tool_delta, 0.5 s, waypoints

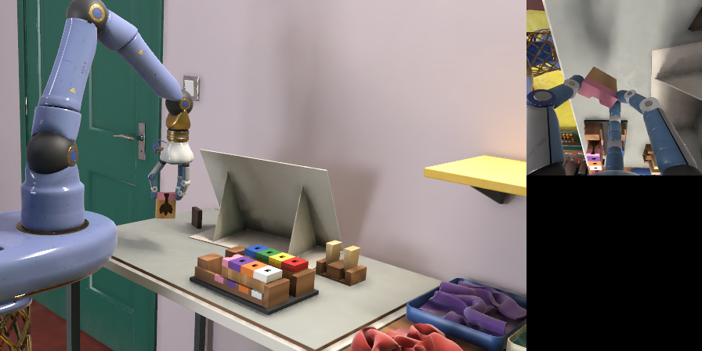R -221 403 1641, -2 100 0, 95 2 31, 36, tips 0 -56 148, 8 7 148, -9 6 148. Base. Camera 574, 1 20 98, 100 -6 0

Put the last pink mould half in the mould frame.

R306564494500498456485t500514499i497491496m504491496 B500500500
